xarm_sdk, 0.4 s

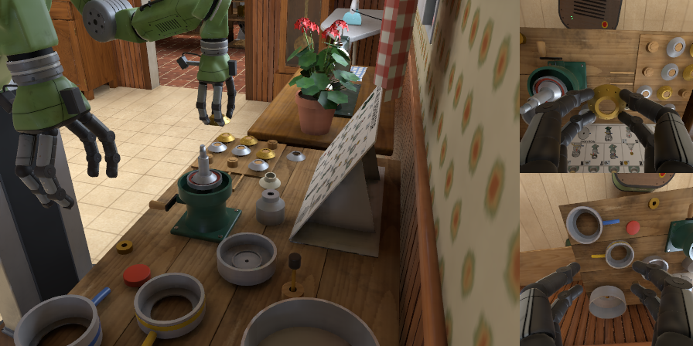R 475 -267 272, 18 1 -98, -6 100 0, 72, tips 18 -44 147, 18 44 147, -18 44 147, -18 -44 147. L 435 183 209, 0 1 -100, -15 99 1, 34, tips 19 25 146, 18 -25 146, -18 -24 146, -18 26 147. Base. Camera 924 -623 574, -37 79 -48, 90 43 1
right.set_servo_cartesian([475.2, -267.0, 272.0, 180.0, 10.1, -176.4])
right.set_gripper_position(482)
right.move_thumb(18.4, -43.6, 146.8)
right.move_index(18.4, 43.9, 146.6)
right.move_middle(-18.4, 43.9, 146.6)
right.move_ring(-18.4, -43.8, 146.8)
left.set_servo_cartesian([434.8, 183.1, 209.4, 179.3, 0.1, -171.5])
left.set_gripper_position(227)
left.move_thumb(18.6, 24.8, 145.9)
left.move_index(18.4, -24.9, 146.4)
left.move_middle(-18.4, -23.9, 146.2)
left.move_ring(-18.4, 25.5, 146.7)
base.move(0.0, 0.0, 0.0)

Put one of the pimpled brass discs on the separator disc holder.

right.set_servo_cartesian([475.5, -267.1, 271.9, 180.0, 10.1, -176.4])
right.set_gripper_position(483)
right.move_thumb(18.4, -43.8, 146.8)
right.move_index(18.4, 43.8, 147.1)
right.move_middle(-18.4, 43.8, 147.1)
right.move_ring(-18.4, -44.1, 147.1)
left.set_servo_cartesian([463.7, 84.9, 230.2, 179.8, -0.4, -171.5])
left.set_gripper_position(127)
left.move_thumb(18.4, 21.8, 145.2)
left.move_index(18.4, -17.2, 144.5)
left.move_middle(-18.4, -18.4, 145.1)
left.move_ring(-18.4, 17.6, 144.5)
base.move(0.0, 0.2, 0.0)
